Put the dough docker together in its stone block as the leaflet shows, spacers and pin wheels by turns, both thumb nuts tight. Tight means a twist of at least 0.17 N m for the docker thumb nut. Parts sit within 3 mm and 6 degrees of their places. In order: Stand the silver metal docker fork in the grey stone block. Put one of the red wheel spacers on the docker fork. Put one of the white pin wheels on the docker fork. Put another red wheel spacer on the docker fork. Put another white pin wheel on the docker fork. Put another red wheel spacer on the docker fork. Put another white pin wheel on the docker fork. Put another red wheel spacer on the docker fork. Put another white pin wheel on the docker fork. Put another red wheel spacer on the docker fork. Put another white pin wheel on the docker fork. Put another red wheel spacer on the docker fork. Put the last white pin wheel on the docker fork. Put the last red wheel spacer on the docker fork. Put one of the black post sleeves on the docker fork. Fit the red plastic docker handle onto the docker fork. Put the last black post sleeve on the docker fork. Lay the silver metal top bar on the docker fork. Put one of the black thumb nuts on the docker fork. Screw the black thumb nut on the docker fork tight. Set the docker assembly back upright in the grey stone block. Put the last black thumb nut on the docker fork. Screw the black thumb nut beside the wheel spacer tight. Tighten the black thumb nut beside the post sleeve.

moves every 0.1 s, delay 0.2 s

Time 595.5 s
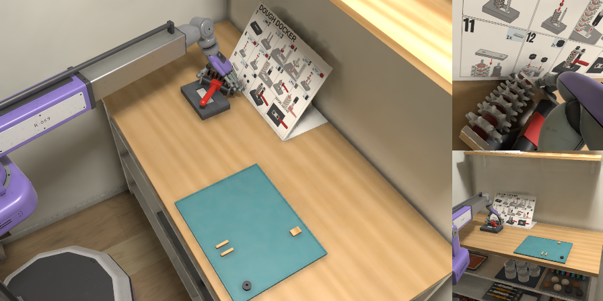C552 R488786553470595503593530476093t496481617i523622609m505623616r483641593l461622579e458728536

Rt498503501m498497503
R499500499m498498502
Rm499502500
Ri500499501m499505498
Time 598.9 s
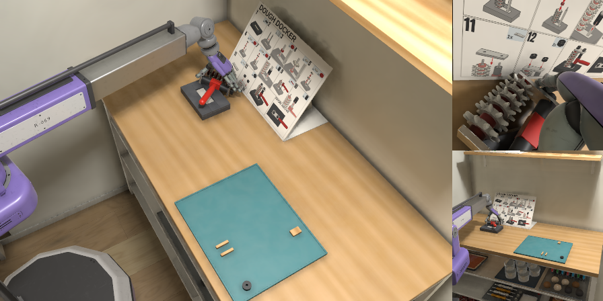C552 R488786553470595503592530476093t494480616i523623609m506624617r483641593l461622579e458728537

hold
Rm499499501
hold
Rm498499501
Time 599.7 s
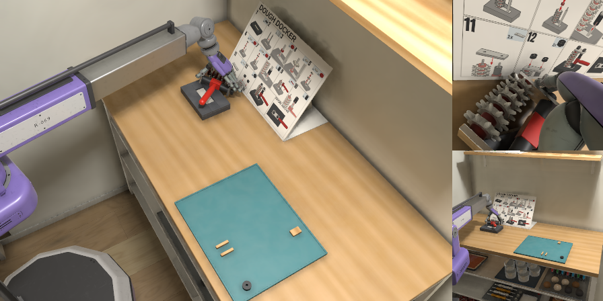C552 R488786553470595503592530476093t494480616i523624608m505625617r483641593l461622579e458728537

hold
hold
hold
Ri500501500
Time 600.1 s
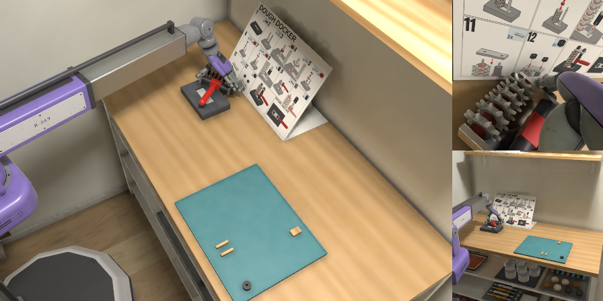C552 R488786553470595503592530476093t494480616i524624609m505625617r483641593l461622579e458728537

Ri500502499m499500500
Ri499500500
Ri500499501m498500500
R500499499
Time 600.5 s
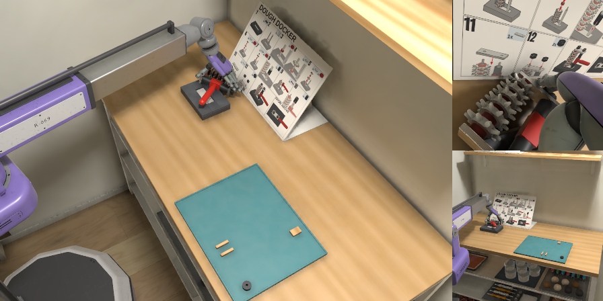C552 R488786553470595503592530476093t494480616i524624608m504625617r483641593l461622579e458728537

R501495499
R502491499i501500500
R503488498i501500500
R503486499i500499500m501500500
R501484499502500501500
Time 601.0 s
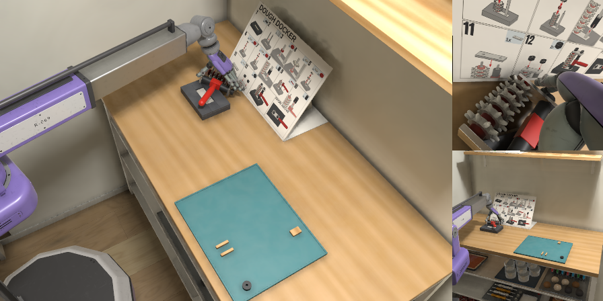C552 R488784553470595503592530476093t494482617i524623609m503625617r483641593l461622579e459727537

R499483500504500502500
R498483499504500502500t499501500i500498501
R498484499504501502500i500497502
R499489499
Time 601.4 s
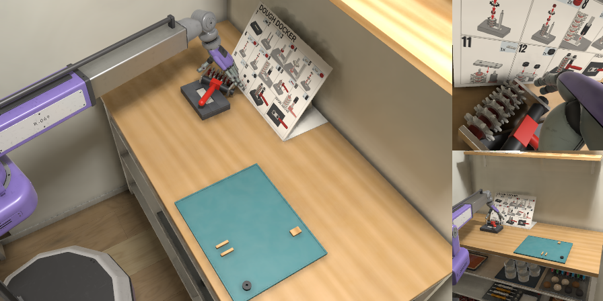C552 R488778553468595506592532477093t494483617i524622609m504625617r483641593l461622579e460721535

R500494499502500501500
hold
hold
hold
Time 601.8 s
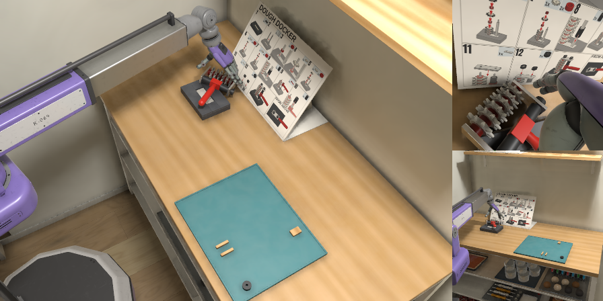C552 R488774553466594509591535478093t493484617i524619611m504625617r483641593l461622579e460717534

Rt513496501i498497500m500496498r504482515l509493508
Rt519489497i498501497m500497495r505481515l508496505
Rt516487493i498505495m500502494r504490507l507499502
Rt508488491i499507494m500506492r501503496l501504495
Rt504489491i499508493m500508491r500505495l499506493
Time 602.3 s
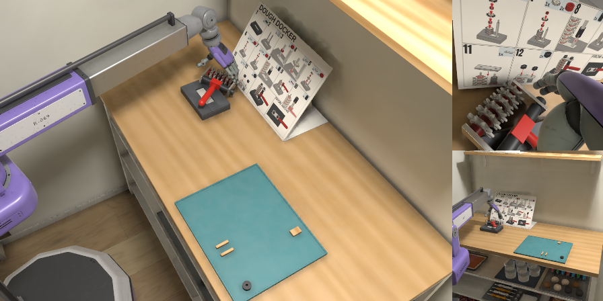C552 R488774553466594509591535478093t504479617i522618610m504622615r486628605l468618585e460717534

Rt504492493i500507493m500507492r500505495
Ri500506495
Ri500503497
hold
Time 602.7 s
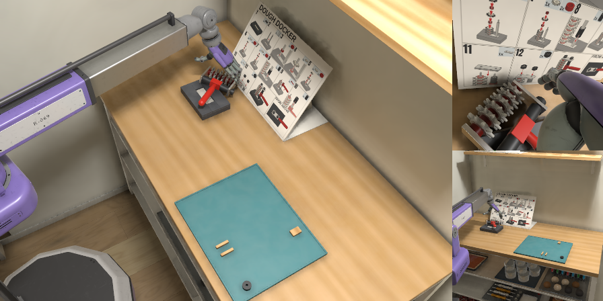C552 R488774553466594509591535478093t513465607i521627602m504630604r487630601l468623578e460717534

Rt493505506r498498503l496495507
Rt494508508l497496506
Rt493508507r498492506l499497505
Rt493509506r498492506l498496504
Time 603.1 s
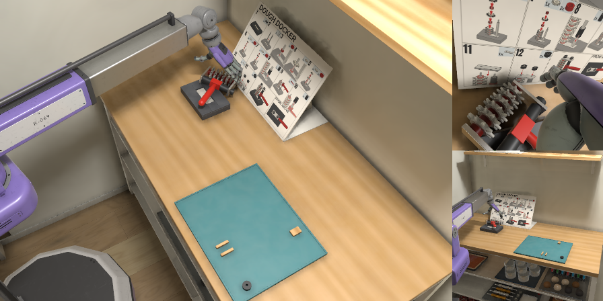C552 R488775553466594509591535478093t511466608i521630599m504632602r486631601l466621581e460717534

Rt493509505r495492505l497494506
Rt493508504r495492505l496496504
Rt494506502r496491504l497493506
Rt496505501r498492504l497493505
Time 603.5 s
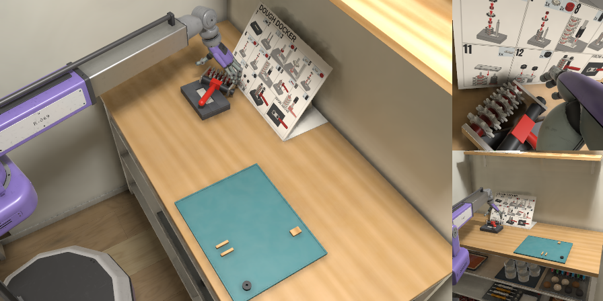C552 R488775553466594509591535478093t503477616i521630599m504632602r482622608l463615587e460717534

Rt498504501r500492504l497493505
Rr501492503l498493505
Rt500501501r501491503l498493504
Rr501491503l498492504
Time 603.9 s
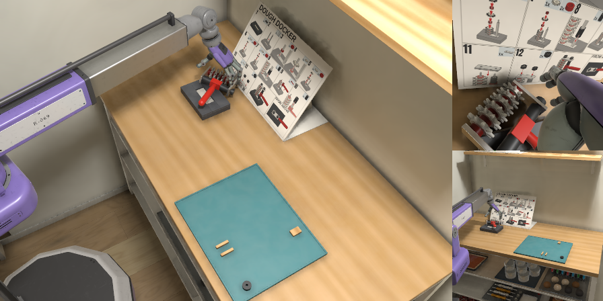C552 R488775553466594509591535478093t498483618i521630599m504632602r480612613l459607593e460717534

Rr501491502l499492504
Rt500502501r501491502l500493503
Rr501491502l502493503
Rt501503501r501491501l502493503
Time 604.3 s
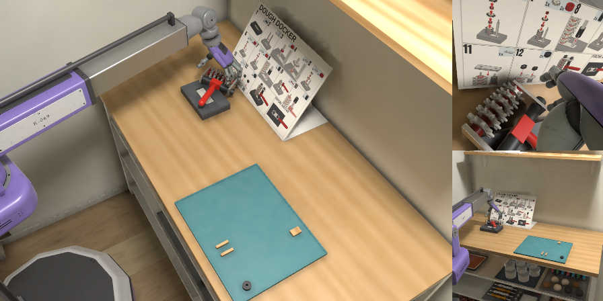C552 R488774553466594509591535478093t498484619i521630599m504632602r481601616l457598599e460717534

Rr501491501l503493502
Rr502491501l503493502
Rt500502500r502491500l503493502
Rt500503500r501491500l503493501
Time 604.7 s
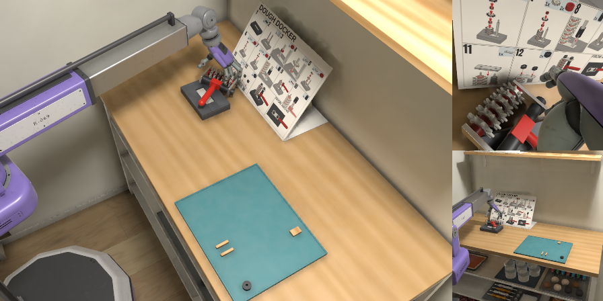C552 R488775553466594509591535478093t499487620i521630599m504632602r482589618l460589602e460717534

Rt500503500r501491500l503493501
Rt500503500r501491499l503493501
Rt500501500r501491499l503493501
Rr501492498l503493500
